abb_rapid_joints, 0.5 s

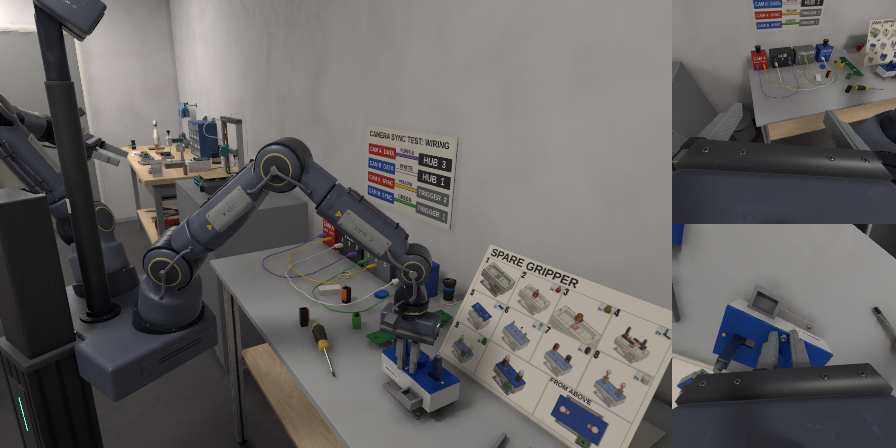R joints 58 32 -11 76 -2 54 -74, 258 -673 950, 0 1 -100, -14 99 1, 15. L joints 25 -31 -29 113 38 86 77, 250 340 1284, 69 -58 -43, -66 -75 -5, 110. Torso joints 589. Base. Camera -452 -1004 1497, 77 56 -30, 59 -81 0
T_ROB_R: MoveAbsJ [58.4,32.1,-10.9,75.8,-2.4,54.3,-73.9], vmax, fine, tool0;
T_ROB_R: g_MoveTo 14.9;
T_ROB_L: MoveAbsJ [25.2,-31.2,-28.6,112.5,37.6,86.1,76.8], vmax, fine, tool0;
T_ROB_L: g_MoveTo 110.0;
Set_torso [589.2];
Set_base [0.0,0.0,0.0];

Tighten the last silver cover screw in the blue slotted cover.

T_ROB_R: MoveAbsJ [57.7,32.2,-12.2,75.8,-1.5,54.3,-68.9], vmax, fine, tool0;
T_ROB_R: g_MoveTo 0.0;
Set_base [0.0,0.1,0.0];
